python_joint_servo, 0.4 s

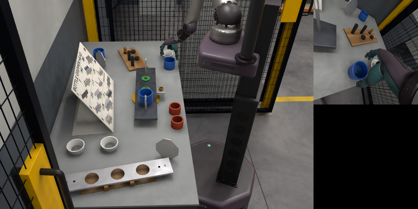R joints 59 63 17 120 -19 -31 -25, 396 -214 83, 0 0 -100, 98 -21 0, 88, tips 15 -5 124, 24 98 125, 6 98 125, -10 40 66, -21 39 59. Torso joints 856. Base. Camera -118 1324 1033, 28 -72 -63, -93 -36 0
arm.servo_j([1.038, 1.104, 0.288, 2.088, -0.334, -0.544, -0.430])
arm.gripper.move(0.088)
arm.move_thumb(0.015, -0.005, 0.124)
arm.move_index(0.024, 0.098, 0.125)
arm.move_middle(0.006, 0.098, 0.125)
arm.move_ring(-0.010, 0.040, 0.066)
arm.move_little(-0.021, 0.039, 0.059)
torso.move(0.856)
base.move(0.000, 0.000, 0.000)

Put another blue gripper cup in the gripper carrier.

arm.servo_j([1.027, 1.177, 0.270, 2.049, -0.341, -0.578, -0.440])
arm.move_ring(-0.010, 0.040, 0.065)
